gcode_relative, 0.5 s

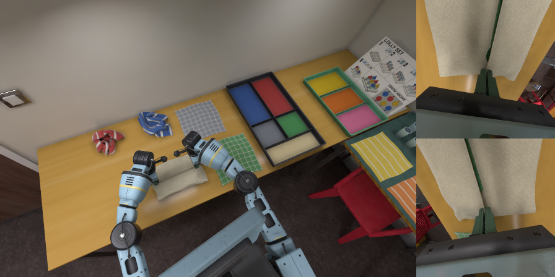R 640 -112 851, -25 0 -97, 97 0 -25, 2. L 635 116 854, -26 0 -97, -97 0 26, 2. Base. Camera 262 34 1943, 41 -22 -89, -40 -92 4

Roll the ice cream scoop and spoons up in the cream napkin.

T1 G91 G1 X14.7 Y-0.3 Z-7.3 A0.1 B-2.1 C0.0 S0.0
T2 G91 G1 X12.7 Y-0.6 Z-10.1 A0.0 B-2.2 C0.0 S0.0
